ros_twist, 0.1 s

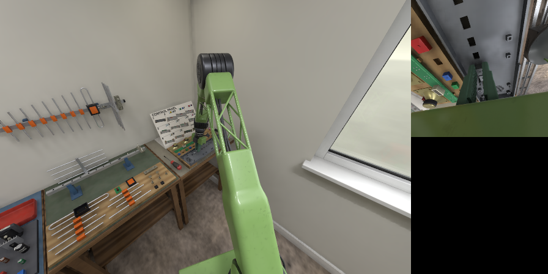R 829 1 8, -9 15 -98, -87 -49 0, 13. Base. Camera 25 170 701, 79 -23 -56, -28 -96 0

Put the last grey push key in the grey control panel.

twist: {linear: {x: 0.002, y: -0.011, z: -0.010}, angular: {x: 0.00, y: 0.00, z: 0.00}}
gripper: {position: 0.008}
cmd_vel: {linear: {x: 0.000, y: 0.000}, angular: {z: 0.00}}
